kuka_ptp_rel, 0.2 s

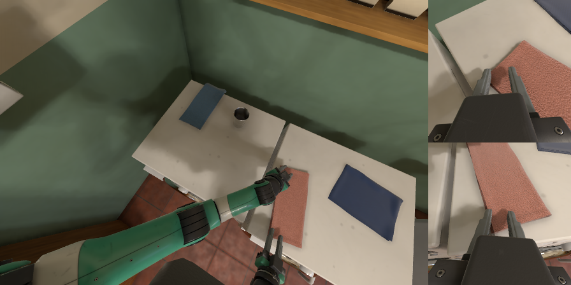R joints 5 -42 135 -8 -42 10, 247 -242 36, 77 -16 -62, -20 -98 0, 26. L joints -42 41 43 -14 -33 18, 501 -201 36, 66 -41 -62, -53 -85 0, 30. Torso joints 308. Base. Camera 249 27 669, 32 18 -93, 48 -88 0

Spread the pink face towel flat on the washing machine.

R: PTP_REL {A1 0.15, A2 0.26, A3 -1.20, A4 0.06, A5 0.95, A6 -0.05}
L: PTP_REL {A1 0.13, A2 0.56, A3 -2.20, A4 -0.47, A5 1.62, A6 0.54}
